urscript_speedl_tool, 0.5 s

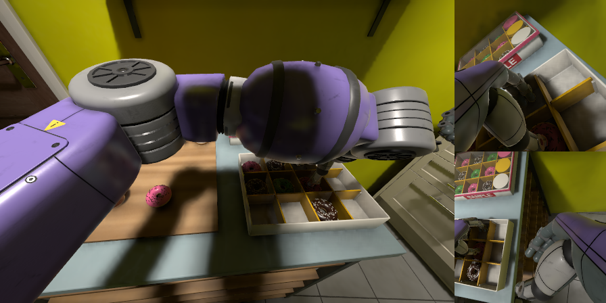R 420 140 219, -65 61 -46, -2 59 81, 39, tips 15 20 124, 21 74 125, 4 74 125, -12 75 122. L 198 291 262, 0 100 0, 6 0 -100, 52, tips 15 -13 124, 23 -80 125, 6 -80 126, -10 -41 66. Base. Camera 321, 0 65 76, 100 0 0

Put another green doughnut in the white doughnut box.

speedl(in_tool([0.000, 0.000, 0.000, 0.00, 0.00, 0.00]), a=5) # right
rq_move(151) # right
set_thumb([0.000, 0.000, 0.000]) # right
set_index([0.000, 0.000, 0.000]) # right
set_middle([0.000, 0.000, 0.000]) # right
set_ring([0.000, 0.000, 0.000]) # right
speedl(in_tool([0.000, 0.001, -0.039, 0.00, 0.00, 0.00]), a=5) # left
rq_move(118) # left
set_thumb([0.000, 0.000, 0.000]) # left
set_index([0.000, 0.000, 0.000]) # left
set_middle([0.000, 0.000, 0.000]) # left
set_ring([0.000, 0.000, 0.000]) # left
set_base([0.000, 0.000, 0.000])
